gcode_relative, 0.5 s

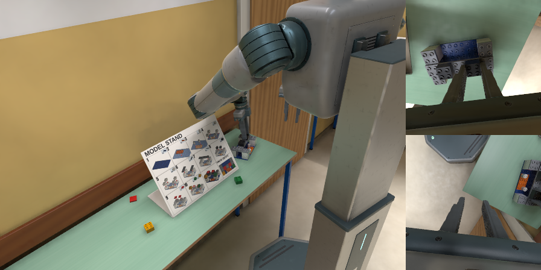R 362 -201 209, 0 0 -100, 83 56 0, 39. L 540 -60 81, -12 -8 -99, 57 -82 0, 30. Base. Camera -449 701 853, 76 -39 -52, -49 -86 -8

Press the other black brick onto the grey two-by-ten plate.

T1 G91 G1 X0.0 Y0.0 Z0.0 A0.0 B0.0 C0.0 S38.9
T2 G91 G1 X0.3 Y0.7 Z0.2 A0.0 B0.0 C0.0 S0.5
